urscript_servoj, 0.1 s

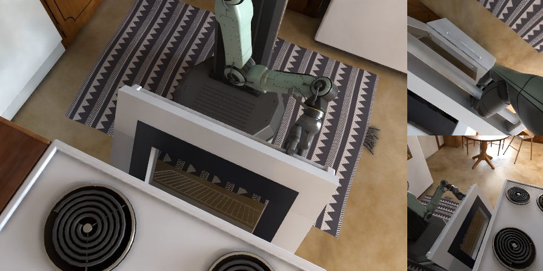R joints -81 3 119 -65 -95 -122, 390 344 723, 97 -1 23, 23 0 -97, 0, tips 20 52 144, 26 67 149, 5 62 148, -16 67 144. Torso joints 328. Camera 828 263 1755, -35 -17 -92, -43 90 0
servoj([-1.4117, 0.0541, 2.0702, -1.1415, -1.6657, -2.1337])
rq_move(255)
set_thumb([0.020, 0.052, 0.144])
set_index([0.026, 0.067, 0.149])
set_middle([0.005, 0.062, 0.148])
set_ring([-0.016, 0.067, 0.144])
set_torso([0.328])

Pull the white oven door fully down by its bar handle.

servoj([-1.4489, 0.0316, 2.0577, -1.1399, -1.6840, -2.0975])
set_thumb([0.022, 0.066, 0.139])
set_index([0.026, 0.044, 0.138])
set_middle([0.006, 0.059, 0.146])
set_ring([-0.015, 0.061, 0.141])
